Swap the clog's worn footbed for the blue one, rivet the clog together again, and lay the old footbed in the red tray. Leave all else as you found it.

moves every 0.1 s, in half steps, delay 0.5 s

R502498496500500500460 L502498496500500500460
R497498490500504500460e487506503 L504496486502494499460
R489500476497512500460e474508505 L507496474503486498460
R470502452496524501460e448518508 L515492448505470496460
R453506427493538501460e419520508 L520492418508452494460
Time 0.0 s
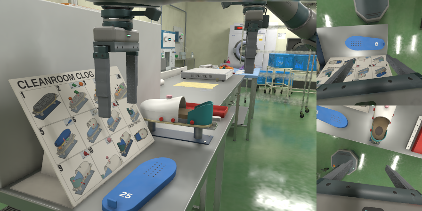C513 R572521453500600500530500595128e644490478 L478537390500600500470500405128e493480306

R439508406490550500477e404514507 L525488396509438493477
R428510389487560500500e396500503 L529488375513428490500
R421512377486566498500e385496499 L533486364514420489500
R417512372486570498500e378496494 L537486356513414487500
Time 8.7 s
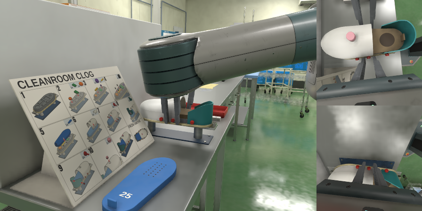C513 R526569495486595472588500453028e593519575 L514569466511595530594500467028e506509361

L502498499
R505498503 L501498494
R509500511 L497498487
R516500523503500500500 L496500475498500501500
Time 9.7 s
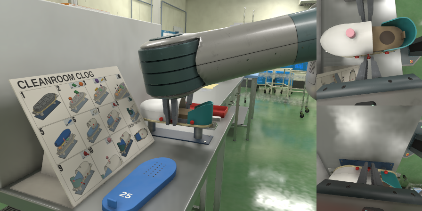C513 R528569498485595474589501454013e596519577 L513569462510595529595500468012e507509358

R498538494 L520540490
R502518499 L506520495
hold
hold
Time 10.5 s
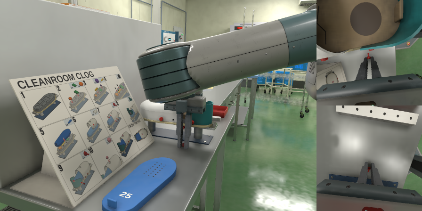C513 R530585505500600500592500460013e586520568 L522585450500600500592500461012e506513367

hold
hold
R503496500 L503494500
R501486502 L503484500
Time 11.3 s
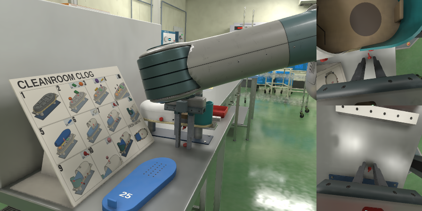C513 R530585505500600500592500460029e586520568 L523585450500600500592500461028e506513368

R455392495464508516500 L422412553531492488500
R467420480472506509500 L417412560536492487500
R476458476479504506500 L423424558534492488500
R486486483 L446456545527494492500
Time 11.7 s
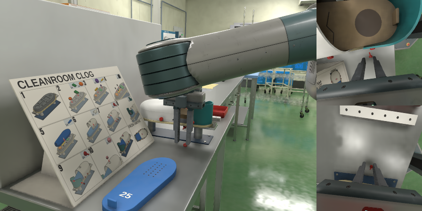C513 R526577506494600492590502457029e589517572 L520579452501600503592500462028e505510367

R495496491 L471484531
L491500515507498499500
hold
L501500502
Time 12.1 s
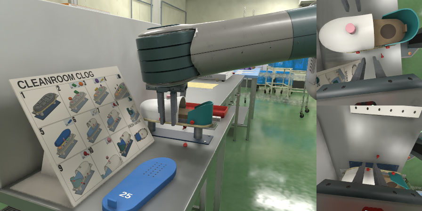C513 R519563504486596474588501453029e592514576 L506564462509597523594500466028e505505362

hold
hold
hold
R499506496 L504506505
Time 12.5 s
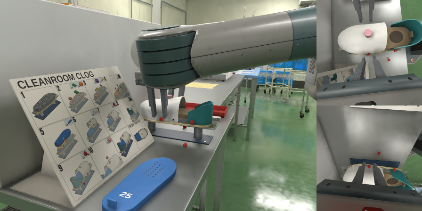C513 R518562503485595473588500453029e591515575 L502563466510595529595500467028e505506362

R498516491 L505514509
R496528485 L507526515
R494534482 L506530518
R494526487 L506524513
L505512506500500500500
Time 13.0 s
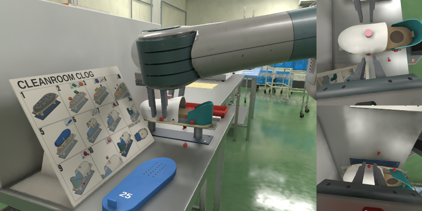C513 R518562503485595473588500453029e591515575 L502563466510595530595500468028e505506362

hold
R503500498500500500472 L503498500500500500472
hold
hold
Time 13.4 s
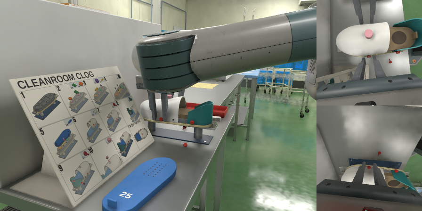C513 R516568501485595473588500453029e590518573 L503567469510595530595500468028e505509365

R500498500
R501498502 L502498499
R502498506 L499498493
R507500512 L497500487
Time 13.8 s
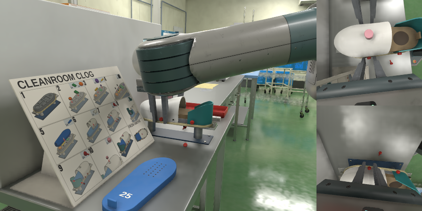C513 R516569500485595473588500453013e590518573 L503568470510595530595500468013e505509365

R513500526 L495500474498500501500
R518506536506498498500 L496504462492502503500
R521532550523494490500 L511526443476506509500
R521556552538490483500 L530548428460510517500
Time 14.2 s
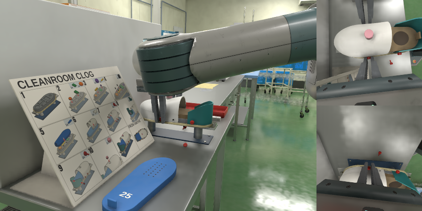C513 R516569500486595472588500453012e590518573 L503568470510595530595500468012e505509365

R510570533544488481500 L550566440455512517500
R499568506539490482500 L560568463460510514500
R495552494527494489500 L547558486475506507500
R498536494 L526542495488502504500
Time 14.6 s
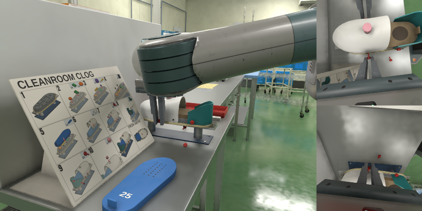C513 R519571506488596476589500454012e593518575 L503570463509596525594500466012e506508362

R502518499 L510522500
L504508499
hold
hold
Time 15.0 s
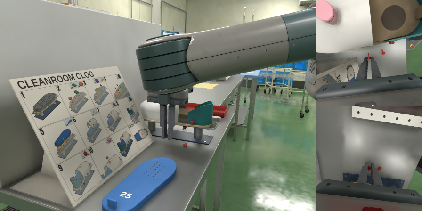C513 R519583509500600499592500460012e583517567 L511582455501600501592500460012e505510370

hold
R500498500500500500516 L503498500500500500516
L503498500
hold
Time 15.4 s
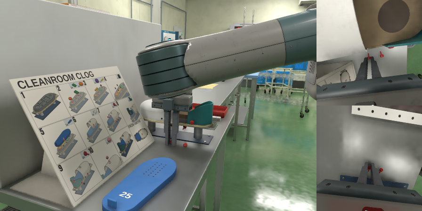C513 R519585509500600500592501460012e583518566 L512585455500600500592500460012e505512371

hold
R502492499 L502492499
R503480500 L502480499
R498460501500490500500 L496472485e497480487
R492440506499476498500 L488470459e500472462
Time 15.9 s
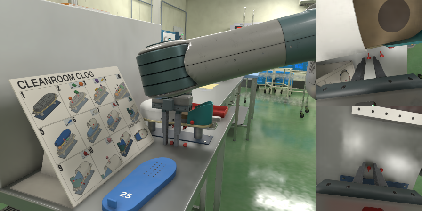C513 R519585509500600500592500460028e583518566 L512585455500600500592500460028e505512371

R485416510499452498540 L478472423
R476390514498430497540 L470476391
R471370515498414497540 L465476372499500498540
R470362516499408496540 L462478364499504498540
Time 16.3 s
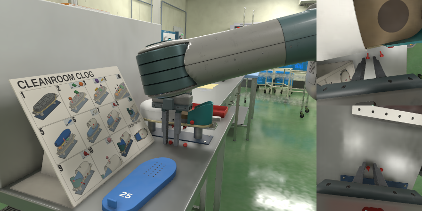C513 R519583509500600500592500460028e582517566 L512583455500600500592500460028e505510370

R469370496500404497540 L461478363500506500540
R466388460502398499526 L460480361500508500540
R465424423503398500500e444418435 L458480360500508500530
R467466396502402503500e441446425 L457480358498508501500
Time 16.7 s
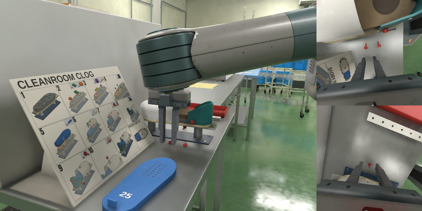C513 R516568511501600499600499491073e579505567 L508579441500600500592500460029e507505353

R473510394501412504500e450482427 L464490370498506501500
R479548405498422504500 L472512397498504501500
R485556433497442502500 L482522432
R493544465496466501500 L490516467
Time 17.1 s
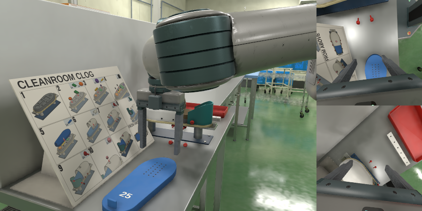C513 R509546509503600500587498550128e572490560 L500575416500600501590500457113e517501330

R499524488
L503498500
L506498501500502500500
L504498499
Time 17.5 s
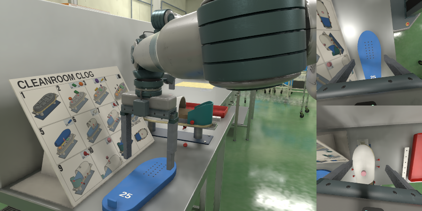C513 R504548490500600502549498587128e564490548 L493575394500600501589500454113e527498316

hold
hold
R504508502
R506522501
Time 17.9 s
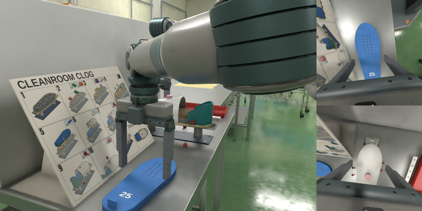C513 R503553488500600500540500592128e563492547 L492577392500600500588500453113e528498315

R507544499
R507558499
R506560501
R504548502
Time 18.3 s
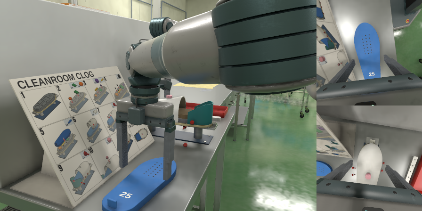C513 R503553487500600500540500592128e563492548 L492577391500600500588500453113e528498315

R503530500
R503512500500500503460
R503502500500500503460
R504498502500500500460
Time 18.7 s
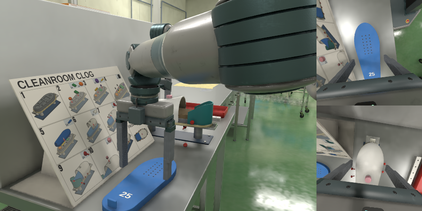C513 R504561487500600500540500592128e564498548 L492577391500600500588500453113e528498315

R503498500500500500490
R503496500500500500490
R503486500500500500490
R503472500
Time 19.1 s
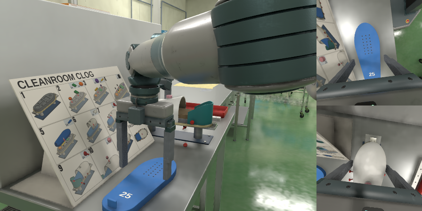C513 R504567487500600500540500592110e564500548 L492577392500600500588500453113e528498315

R504448499
R505434506
R510436533
R519452566499500498500
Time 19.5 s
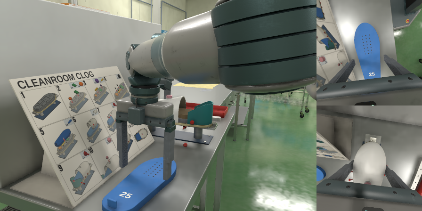C513 R504567487500600500540500592110e564500548 L492577392500600500588500453113e528498315

R521472591
R522486602497500500500
R524498614496500501500
R525512625497500502500
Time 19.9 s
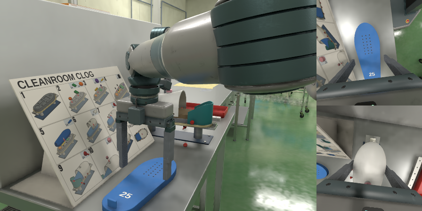C513 R504558488500600500540500592110e564494549 L492577391500600500588500453113e528498315

R523542622
R518574610503500500500
R513600594504500499500
R511606578504500499500
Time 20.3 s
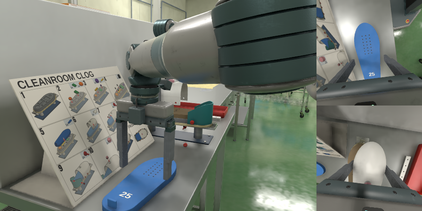C513 R507553503500600499540501592110e573493562 L492577392500600500588500453113e528498315

R508582552
R507550528503500500500
hold
hold
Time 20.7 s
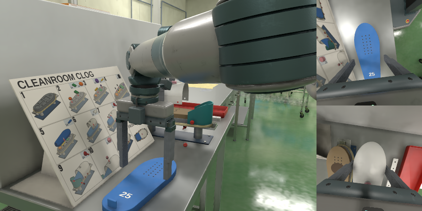C513 R511562524500600498540502592110e584499572 L492577392500600500588500453113e528498315

hold
R503508500
R504518499
R507532499500500503500
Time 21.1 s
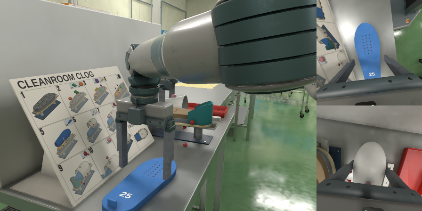C513 R512576533500600500540500592110e587504574 L492577392500600500588500453113e528498314

R507538499
R507530499
R504518499
hold
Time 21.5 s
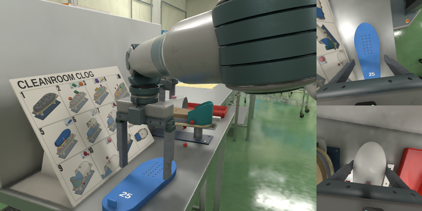C513 R512577533500600500540500592110e587505574 L492577391500600500588500453113e528498315

R503502500500502500500
hold
hold
hold
